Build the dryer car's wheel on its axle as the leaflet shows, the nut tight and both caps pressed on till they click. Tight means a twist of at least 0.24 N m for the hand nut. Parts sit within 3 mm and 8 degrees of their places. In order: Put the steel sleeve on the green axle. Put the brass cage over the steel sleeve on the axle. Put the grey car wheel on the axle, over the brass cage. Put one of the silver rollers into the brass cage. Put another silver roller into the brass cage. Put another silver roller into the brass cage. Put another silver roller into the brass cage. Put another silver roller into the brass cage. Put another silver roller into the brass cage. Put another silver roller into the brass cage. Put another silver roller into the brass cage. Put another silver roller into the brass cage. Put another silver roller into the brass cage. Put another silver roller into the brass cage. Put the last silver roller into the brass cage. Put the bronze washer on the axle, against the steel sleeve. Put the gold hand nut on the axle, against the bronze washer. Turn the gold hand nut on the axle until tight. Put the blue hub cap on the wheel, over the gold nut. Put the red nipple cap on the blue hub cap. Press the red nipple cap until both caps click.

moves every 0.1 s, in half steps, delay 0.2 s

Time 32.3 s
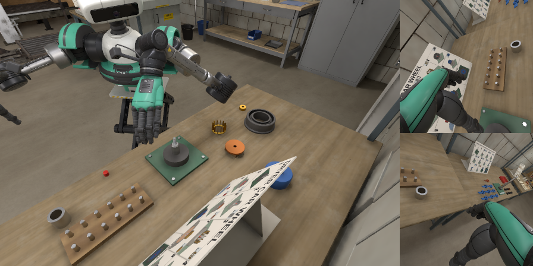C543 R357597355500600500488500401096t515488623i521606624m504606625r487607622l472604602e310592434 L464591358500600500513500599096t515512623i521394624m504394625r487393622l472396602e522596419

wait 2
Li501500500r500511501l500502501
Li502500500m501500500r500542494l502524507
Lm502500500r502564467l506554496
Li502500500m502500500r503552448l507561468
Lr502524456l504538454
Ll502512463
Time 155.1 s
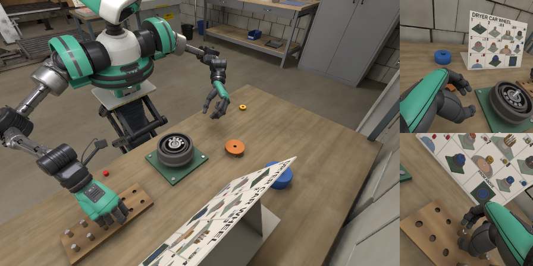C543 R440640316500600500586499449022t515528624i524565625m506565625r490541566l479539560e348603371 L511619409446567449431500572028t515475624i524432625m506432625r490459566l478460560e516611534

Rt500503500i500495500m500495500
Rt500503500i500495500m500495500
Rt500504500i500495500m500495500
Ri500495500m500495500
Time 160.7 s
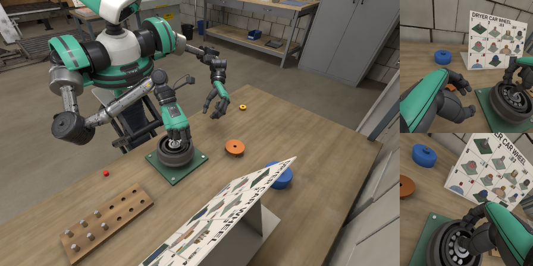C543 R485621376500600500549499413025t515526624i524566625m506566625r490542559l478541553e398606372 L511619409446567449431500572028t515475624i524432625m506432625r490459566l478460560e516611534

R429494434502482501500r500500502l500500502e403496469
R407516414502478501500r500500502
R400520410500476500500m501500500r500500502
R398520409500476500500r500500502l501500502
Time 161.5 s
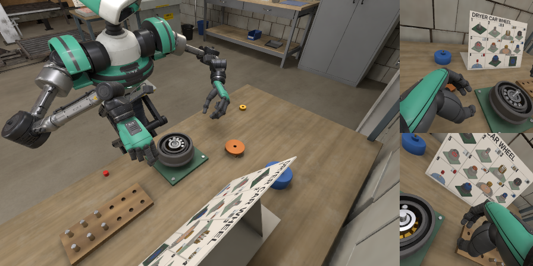C543 R455620348500600500569500427028t515525624i524568625m507569625r490541566l479540559e355602368 L511619409446567449431500572028t515475624i524432625m506432625r490459566l478460560e516611534

R401522400500476500500
R407528404500476500500
R416538413500478500500
R438554438500484500500
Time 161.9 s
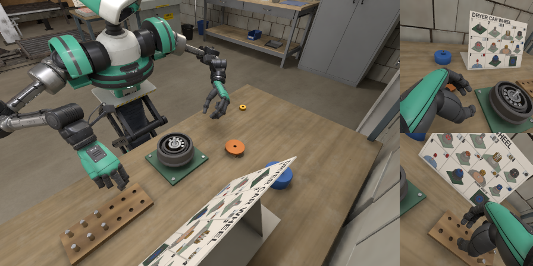C543 R436625329500600500580500440028t515525624i524568625m507569625r490541566l478539560e337594373 L511619409446567449431500572028t515475624i524432625m506432625r490459566l478460560e516611534

R463566465
R485562489
R494548498
R499526502
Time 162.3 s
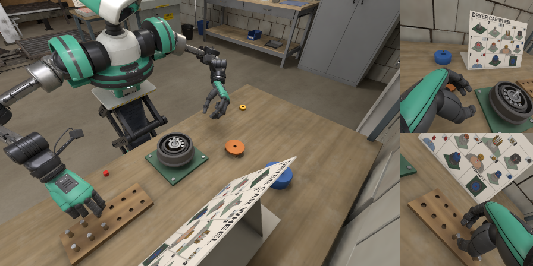C543 R424637318500600501585500448028t515525624i524568625m507569625r490541566l478539560e333593376 L511619409446567449431500572028t515475624i524432625m506432625r490459566l478460560e516611534

hold
hold
hold
Rt500504500i500495500m500496500
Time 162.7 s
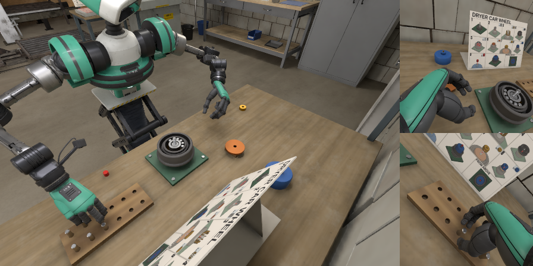C543 R424641318500600500585500448028t515525624i524568625m507569625r490541566l478539560e333593376 L511619409446567449431500572028t515475624i524432625m506432625r490459566l478460560e516611534

hold
Rt500504500i500495500m500496500
Rt500504500i500495500m500496500
Ri500495500m500496500
Rt500503500i500495500m500496500
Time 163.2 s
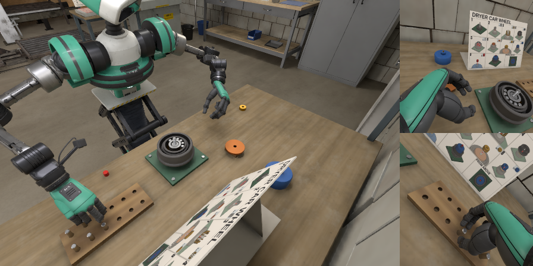C543 R424641318500600500585500448019t515529624i524563625m507564625r490541566l478539560e333593376 L511619409446567449431500572028t515475624i524432625m506432625r490459566l478460560e516611534

Rt500504500i500495500m500495500
Ri500495500m500495500
Rt500504500i500494500m500495500
Rt500504500i499494500m500495500
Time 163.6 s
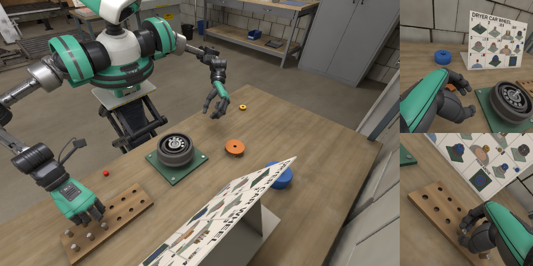C543 R424641318500600500585500448008t515534624i524556626m507558625r490541566l478539560e333593376 L511619409446567449431500572028t515475624i524432625m506432625r490459566l478460560e516611534

Rt500499500i499500499m500495500
Rt500503499i499497498m499499499
R500490500t501510497i499495498m499498498r500500498l501501498
R502474501t501513496i499494498m499498498r500500497
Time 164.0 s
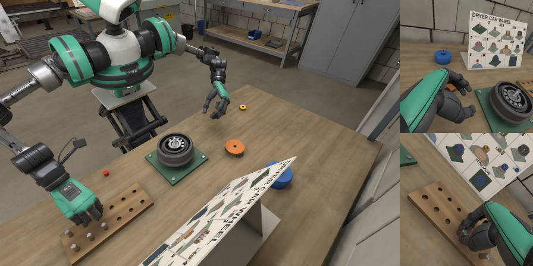C543 R424641318500600500585500448006t515533625i524554625m507554626r490541566l478539560e333593376 L511619409446567449431500572028t515475624i524432625m506432625r490459566l478460560e516611534

R505448506l501500497
R510426514500502500500i498494498m500495498r500500497l501500497
R528422538500512500500r500500497
R553438571500526500500l500500498
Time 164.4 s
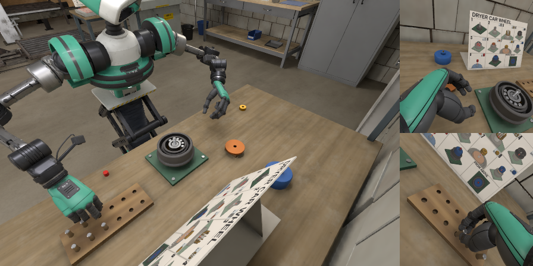C543 R425632319500600500585500447002t514537624i524553626m506555625r490540563l479539557e333592375 L511619409446567449431500572028t515475624i524432625m506432625r490459566l478460560e516611534

R572456598500536500500i498493497r500500497l500500498
R581464609500540500500t502511496m500494497l500500498
R582466612500540500500t502513496i498492497m500493497r500501497l500501498
R582468612500540500500l500501498e611540468
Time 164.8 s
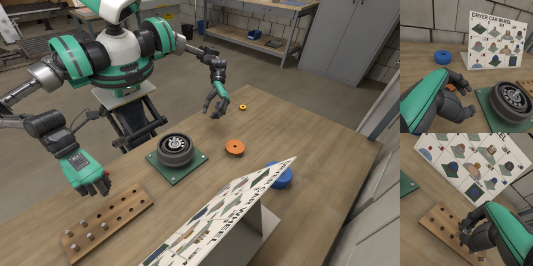C543 R438621336500600500572500430002t514536624i524552625m506555625r490540559l479540554e340596372 L511619409446567449431500572028t515475624i524432625m506432625r490459566l478460560e516611534

R582470612500540500500r500501498e633532470
R584468614502540501500l500501499e651522478
R582470612502538501500e652492483
R580472605501536503500r499501499l500501499e640450487
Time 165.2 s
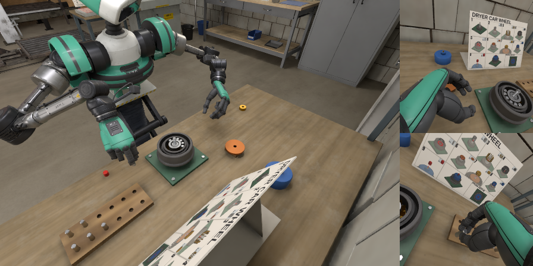C543 R454615358501600500549499413002t515537624i524552626m507555625r490541557l479541552e365603367 L511619409446567449431500572028t515475624i524432625m506432625r490459566l478460560e516611534

R570484591499534502500e614418492
R555506572500528500500e584426501
R536530551502520501500e553452504
R519540527e522476503
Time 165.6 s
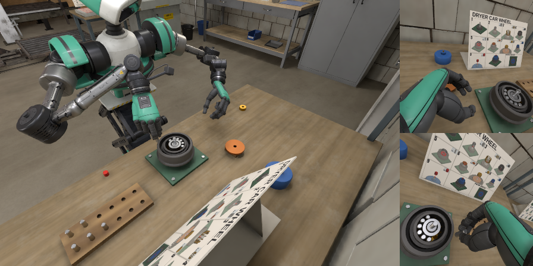C543 R468611375500600499530499404002t515537624i524552626m507555625r490542556l478542551e389590365 L511619409446567449431500572028t515475624i524432625m506432625r490459566l478460560e516611534

R506534508e501486498
R501518498e492492498
R498508499t502511497i498494498m499494497r500501499
Rt502508497i498495498m499495497
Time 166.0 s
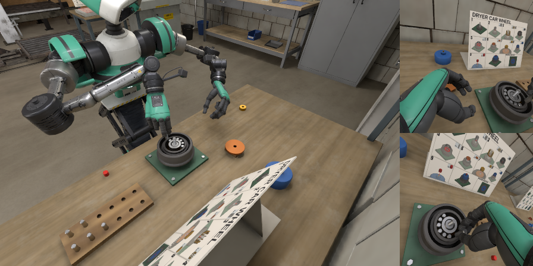C543 R471619380500600500524500403002t515537624i524552626m507555625r490542556l478542551e391587365 L511619409446567449431500572028t515475624i524432625m506432625r490459566l478460560e516611534

hold
hold
R501500498m500496498
R501500496e500490500
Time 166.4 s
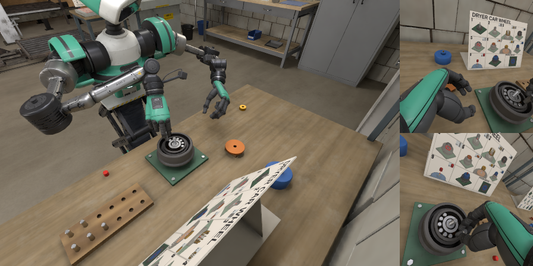C543 R471619380500600500524500403002t515536624i524553626m506554624r490543556l478542551e391587365 L511619409446567449431500572028t515475624i524432625m506432625r490459566l478460560e516611534

R501502496e495484496
R501502496e495482496
R501504498e498486499
R502504501e498486499
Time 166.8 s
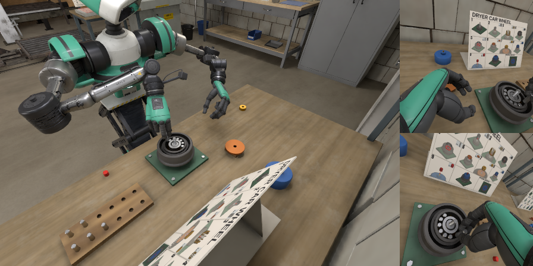C543 R471620380500600500524500403003t515536624i524553626m506554624r490543556l478542551e390584365 L511619409446567449431500572028t515475624i524432625m506432625r490459566l478460560e516612534

R499512502e498488499
R500516500e496492499
R500520500e498498499
R499524502
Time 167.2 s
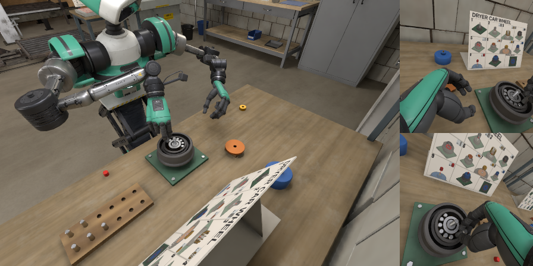C543 R472621380500600500524500403003t515536624i524553626m506554624r490543556l478542551e390582365 L511619409446567449431500572028t515475624i524432625m506432625r490459566l478460560e516611534

R497520501t501509497i499494498
hold
hold
R499500502
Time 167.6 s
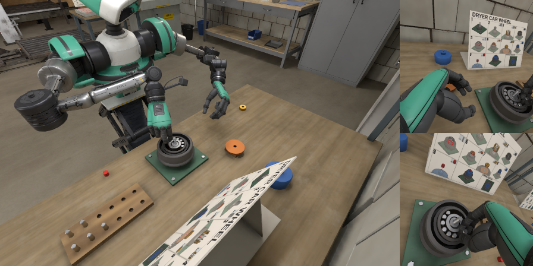C543 R472625380500600500524500403002t515536624i524552626m506554625r490543556l478542551e389583365 L511619409446567449431500572028t515475624i524432625m506432625r490459566l478460560e516611534

hold
hold
R500498500t500508498i498495498
Rt500503499i499498499m500499499
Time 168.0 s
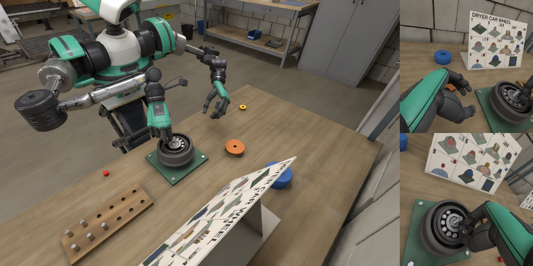C543 R472625380500600500524500403002t515536624i524552626m506554625r490543556l478542551e390583365 L511619409446567449431500572028t515475624i524432625m506432625r490459566l478460560e516611534

Rt500499500i500501500m500501500
R500498500m500501500
Rt500498500i500502500m500502500
R500496500t500498500i500502500m500502500
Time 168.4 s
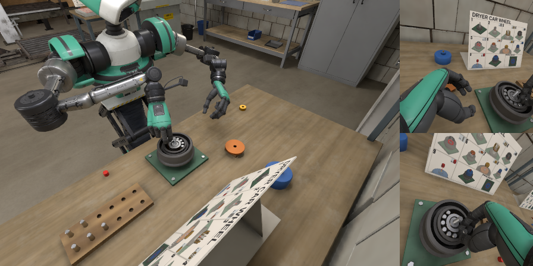C543 R472625380500600500524500403005t514535624i524554626m506556625r490543556l478542551e390583365 L511619409446567449431500572028t515475624i524432625m506432625r490459566l478460560e516611534

R498486499t500496500i500505500m500505500r500500501
R498472499t501490500i500514499m500511500r500499502l500499501e498476499
R497452497t501492500r500498506l501498505e496468499
R492440487498498499500t500495501i499509500r500499504l500499504e488468498
